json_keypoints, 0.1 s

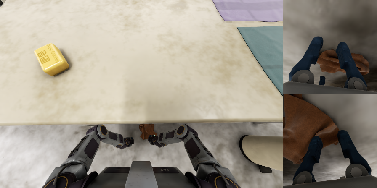R 145 -88 68, 4 24 -97, -99 16 -1, 26. L 128 89 68, 2 -24 -97, 99 10 0, 24. Base. Head 0 69. Camera 216 -2 1036, 36 0 -93, 0 -100 0
{"right": {"points": [139.9, -117.0, 184.8, 168.2, -92.0, 68.6, 122.4, -84.5, 68.3]}, "left": {"points": [125.1, 117.8, 184.3, 149.6, 91.1, 67.8, 106.1, 86.6, 68.0]}, "base": [0.0, 0.0, 0.000], "head": [0.002, 1.200]}

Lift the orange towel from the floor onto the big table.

{"right": {"points": [138.9, -113.9, 184.7, 167.1, -88.7, 68.4, 121.2, -81.2, 68.2]}, "left": {"points": [124.1, 121.2, 184.5, 148.5, 94.7, 67.9, 105.1, 90.2, 68.1]}, "base": [18.8, -42.6, 0.000], "head": [0.003, 1.200]}
